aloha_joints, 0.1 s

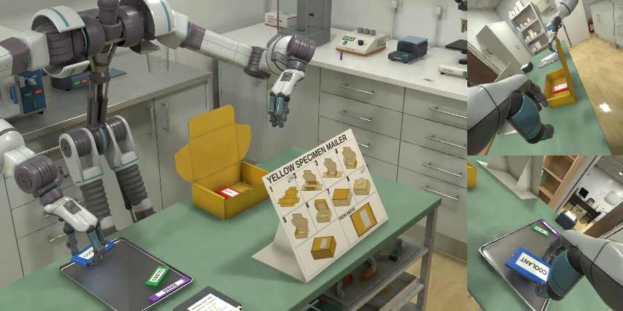R joints 106 82 -112 97 87 -32 1, 646 -559 941, 0 0 -100, 97 25 0, 53, tips 21 20 153, 30 93 154, 6 93 154. L joints 58 52 -30 105 91 -80 -35, 652 246 1084, 3 -8 -100, -32 94 -9, 44, tips 21 -26 153, 30 -90 155, 6 -90 154. Torso joints 528. Base. Camera 1962 -1328 1905, -63 65 -42, 72 69 -2
[1.007, 0.902, -0.515, 1.833, 1.589, -1.390, -0.608, 0.37, 0.021, -0.026, 0.153, 0.030, -0.090, 0.155, 0.006, -0.090, 0.154, 1.850, 1.435, -1.952, 1.690, 1.512, -0.551, 0.016, 0.44, 0.021, 0.020, 0.153, 0.030, 0.093, 0.154, 0.006, 0.093, 0.154, 0.528, 0.000, 0.000, 0.000]

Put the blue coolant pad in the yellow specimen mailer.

[1.007, 0.902, -0.515, 1.833, 1.589, -1.390, -0.609, 0.37, 0.021, -0.026, 0.153, 0.030, -0.090, 0.155, 0.006, -0.090, 0.154, 1.852, 1.434, -1.948, 1.692, 1.530, -0.558, -0.011, 0.32, 0.022, 0.038, 0.150, 0.030, 0.081, 0.152, 0.006, 0.086, 0.152, 0.528, 0.000, 0.000, 0.000]
